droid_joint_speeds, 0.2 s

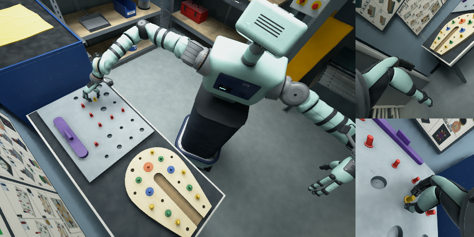R joints -41 78 33 92 82 -42 38, 332 -684 41, 0 0 -100, 83 -56 0, 28, tips 12 19 105, 17 60 105, 3 60 105. L joints 51 80 8 119 131 -118 61, 459 305 323, 0 0 -100, -91 42 0, 81, tips 13 10 103, 18 -89 104, 3 -90 105. Torso joints 154. Base. Camera 743 -134 794, -54 -8 -84, -34 93 13

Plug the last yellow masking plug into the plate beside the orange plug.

[0.00, 0.00, 0.00, 0.00, 0.00, 0.00, 0.00, 0.77, 0.001, 0.030, 0.000, 0.000, -0.030, 0.000, 0.000, -0.022, 0.000, 0.00, 0.00, 0.00, 0.00, 0.00, 0.00, 0.00, 0.00, 0.000, 0.000, 0.000, 0.000, 0.000, 0.000, 0.000, 0.000, 0.000, 0.000, 0.000, 0.000, 0.00]
